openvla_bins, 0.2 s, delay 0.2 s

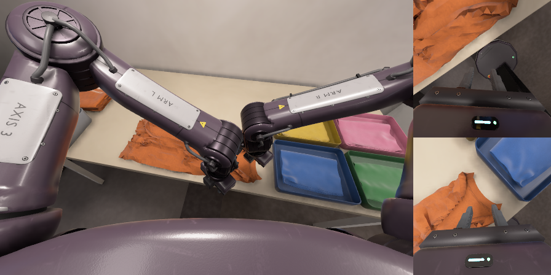R 195 79 596, 27 35 90, 64 63 -44, 44. L 33 169 531, 0 57 82, 64 63 -44, 38. Base. Head 0 55. Camera 649, -1 -57 -82

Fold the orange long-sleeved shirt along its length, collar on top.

128 128 128 128 128 128 101 128 128 128 128 128 128 88 126 85 147 128 128
